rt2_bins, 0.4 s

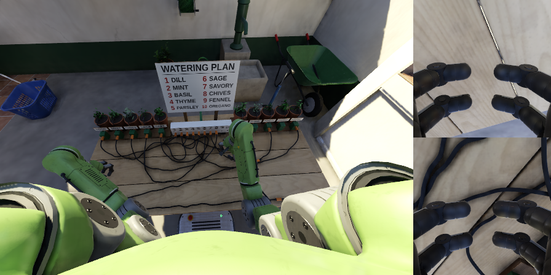R 428 -145 66, 10 5 -99, 77 63 11, 20, tips 19 -18 130, 18 18 130, -18 18 131, -18 -18 131. L 326 498 68, 3 6 -100, -90 43 0, 21, tips 18 18 130, 18 -18 130, -18 -18 130, -18 18 130. Base. Camera 101 -3 764, 53 -3 -85, -6 -100 0

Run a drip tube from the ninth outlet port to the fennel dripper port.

0 113 121 119 128 138 90 215 128 128 128 128 128 128 128 128 128 128 128 128 95 139 117 122 129 175 214 128 128 128 128 128 128 128 128 128 128 128 128 128 128 128
